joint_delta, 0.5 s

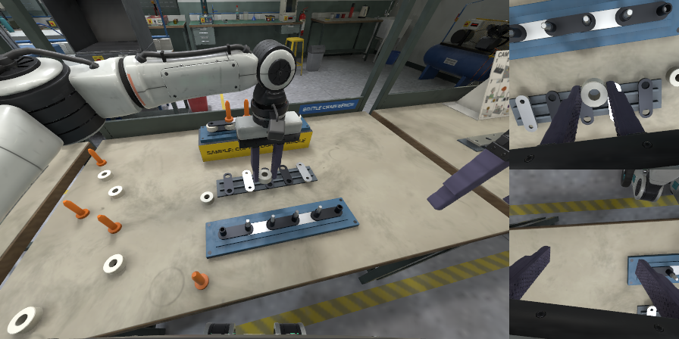R joints 110 84 -79 120 -72 115 -140, 315 -389 198, 0 0 -100, 0 100 0, 128. L joints 99 6 -90 81 99 -92 86, 456 -27 110, 0 0 -100, -21 98 0, 38. Torso joints 330. Base. Camera 150 0 450, 69 0 -72, 0 -100 0

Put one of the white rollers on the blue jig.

R502499502498502503500500 L521338512424522502588490 T498 B500500500
